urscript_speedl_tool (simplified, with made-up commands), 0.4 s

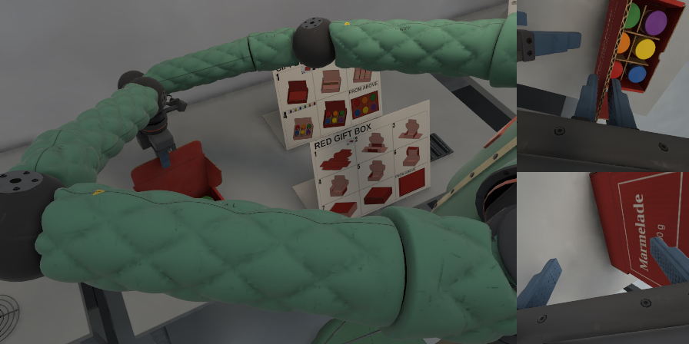R -245 911 748, 32 82 -48, 46 -58 -68, 110. L -217 817 653, 4 100 -6, 56 -7 -82, 14. Base. Camera 1076, 3 80 61, 100 -4 0

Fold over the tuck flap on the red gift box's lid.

right: speedl(in_tool([0.000, 0.000, 0.000, 0.00, 0.00, 0.00]), a=5)
right: rq_move(0)
left: speedl(in_tool([0.001, 0.000, 0.029, 0.00, -0.01, 0.00]), a=5)
left: rq_move(222)
set_base([0.000, 0.000, 0.000])
